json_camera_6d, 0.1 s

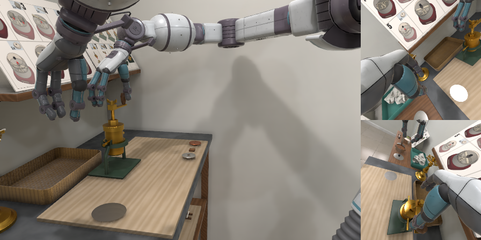R -226 -75 982, 1 97 24, -60 20 -78, 110, tips 21 -6 153, 30 123 155, 6 126 155. L -247 -20 622, 0 97 24, 88 12 -47, 30, tips 21 -32 153, 30 -83 155, 5 -83 154. Base. Camera 433, 0 -97 -24
{"right": {"position": [-0.226, -0.075, 0.982], "rotation": [0.802, 0.135, -0.581, -0.597, 0.202, -0.777], "gripper": 0.110, "thumb": [0.021, -0.006, 0.153], "index": [0.030, 0.123, 0.155], "middle": [0.006, 0.126, 0.155]}, "left": {"position": [-0.247, -0.020, 0.622], "rotation": [0.480, -0.214, 0.851, 0.877, 0.116, -0.466], "gripper": 0.030, "thumb": [0.021, -0.032, 0.153], "index": [0.030, -0.083, 0.155], "middle": [0.005, -0.083, 0.154]}, "base": [0.000, 0.000, 0.000]}

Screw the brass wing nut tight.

{"right": {"position": [-0.226, -0.075, 0.982], "rotation": [0.803, 0.135, -0.581, -0.597, 0.202, -0.777], "gripper": 0.112, "thumb": [0.021, -0.008, 0.153], "index": [0.030, 0.124, 0.155], "middle": [0.005, 0.125, 0.155]}, "left": {"position": [-0.247, -0.020, 0.622], "rotation": [0.480, -0.214, 0.851, 0.877, 0.116, -0.466], "gripper": 0.030, "thumb": [0.021, -0.032, 0.153], "index": [0.030, -0.083, 0.155], "middle": [0.005, -0.083, 0.154]}, "base": [0.000, 0.000, 0.000]}
